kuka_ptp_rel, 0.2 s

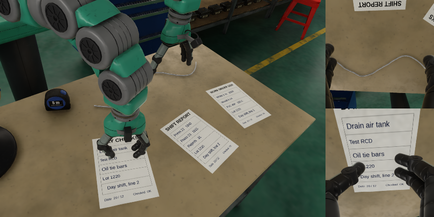R joints 2 27 -6 0 3 33 -47, 835 -110 66, 0 1 -100, 54 84 1, 44, tips 0 -31 145, 12 30 146, -12 30 146. L joints -5 18 0 10 1 29 89, 753 142 173, 0 0 -100, -12 -99 0, 126, tips 0 75 145, 12 -74 147, -12 -74 147. Camera 1099 -372 602, -39 60 -70, 74 66 14

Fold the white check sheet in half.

R: PTP_REL {A1 0.06, A2 0.11, A3 -0.12, A4 0.41, A5 -0.04, A6 -0.65, A7 0.08}
R: GRIP(43.4)
